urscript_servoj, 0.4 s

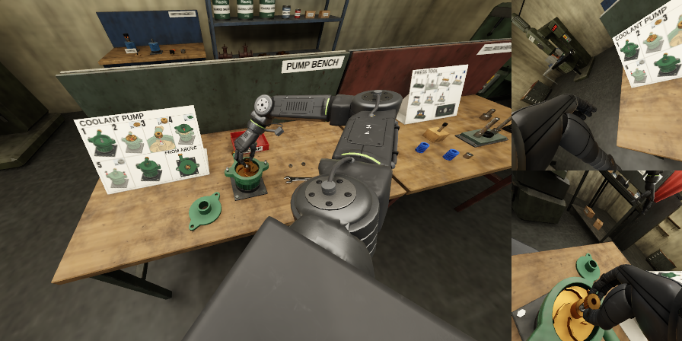R joints 67 94 -80 99 126 -64 -77, 388 -428 149, 0 0 -100, 36 93 0, 19, tips 14 22 104, 20 54 105, 6 54 105, -9 36 47, -18 35 43. L joints 104 37 -90 105 68 -81 69, 560 102 305, 0 0 -100, -100 0 0, 81, tips 13 10 103, 18 -89 104, 3 -90 105, -11 -90 102, -24 -88 86. Torso joints 750. Base. Head -56 48. Camera 99 -67 599, 38 -56 -74, -83 -56 0
servoj([1.1667, 1.6481, -1.3915, 1.7339, 2.2076, -1.1184, -1.3381]) # right
rq_move(194) # right
set_thumb([0.014, 0.022, 0.104]) # right
set_index([0.020, 0.054, 0.105]) # right
set_middle([0.006, 0.054, 0.105]) # right
set_ring([-0.009, 0.036, 0.047]) # right
set_little([-0.018, 0.035, 0.043]) # right
servoj([1.8064, 0.6525, -1.5725, 1.8282, 1.1878, -1.4158, 1.2059]) # left
rq_move(0) # left
set_thumb([0.013, 0.010, 0.103]) # left
set_index([0.018, -0.089, 0.104]) # left
set_middle([0.003, -0.090, 0.105]) # left
set_ring([-0.011, -0.090, 0.102]) # left
set_little([-0.024, -0.088, 0.086]) # left
set_torso([0.750])
set_base([0.000, 0.000, 0.0000])
set_head([-0.9704, 0.8300])

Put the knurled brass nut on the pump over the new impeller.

servoj([1.1603, 1.6337, -1.3967, 1.7194, 2.2102, -1.1254, -1.3592]) # right
rq_move(240) # right
set_thumb([0.016, 0.038, 0.100]) # right
set_index([0.019, 0.046, 0.103]) # right
set_middle([0.005, 0.049, 0.103]) # right
set_little([-0.018, 0.034, 0.043]) # right
set_base([0.000, 0.000, 0.0003])
set_head([-0.9685, 0.8296])
